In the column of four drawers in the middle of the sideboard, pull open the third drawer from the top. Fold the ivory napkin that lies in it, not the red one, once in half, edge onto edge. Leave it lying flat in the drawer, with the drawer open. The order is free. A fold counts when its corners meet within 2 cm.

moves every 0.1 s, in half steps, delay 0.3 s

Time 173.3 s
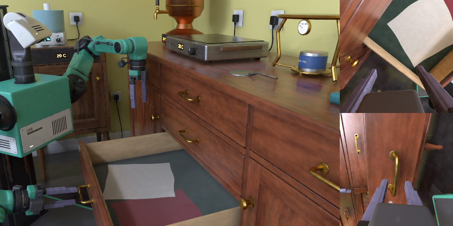C519 R424643468582523552478597491034e347576395 L470593557500600500461500408080e411541600

hold
hold
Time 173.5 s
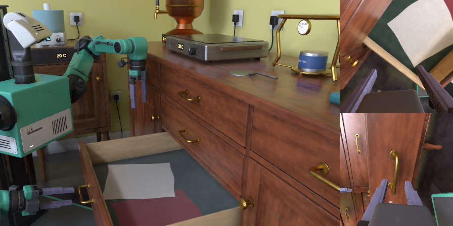C519 R423643468582523552478597491034e347576395 L470593557500600500461500408080e411541600

R499500502
hold
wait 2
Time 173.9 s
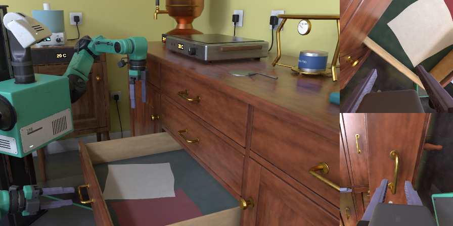C519 R423643468582523552478597491034e347577395 L470593557500600500461500408080e411541600

R500494500 L498494499
R500482500e500480500 L498480499e500482500
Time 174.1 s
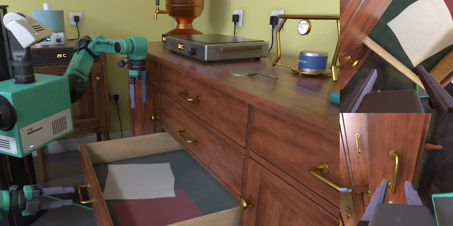C519 R423643468582523552478597491034e347577395 L470593557500600500461500408080e411541600

R500466500e500464500 L499464502e500464500
R497452501e501452498 L499452502e500454500
R497444501e507442497 L500444500e501454498
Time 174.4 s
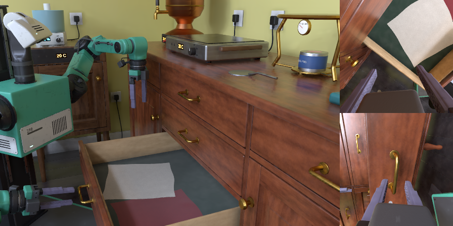C519 R423642468582523552478597491034e347576395 L470592556500600500461500408080e411541600

R500448500500500500500e504448498 L500450500e501458498
R500458500e500458500 L498460499e500462500
